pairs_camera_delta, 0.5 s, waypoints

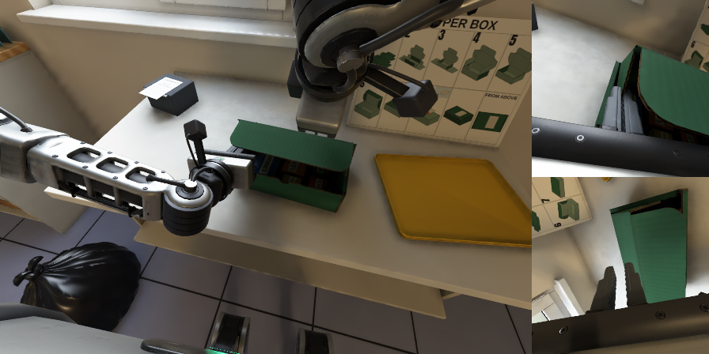R 93 -102 345, 21 5 98, -26 97 0, 14. L -51 -64 468, 27 -51 82, 96 14 -23, 2. Base. Camera 427, 0 -63 -77

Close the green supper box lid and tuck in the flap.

R: position x=-1 y=-3 z=+2 rotation rx=+0.1 ry=-0.9 rz=-0.1 grip=+45 | L: position x=-8 y=+7 z=-16 rotation rx=-8.3 ry=-1.8 rz=+1.9 grip=+13 | base forward=+0 left=+0 turn_left=+0.0
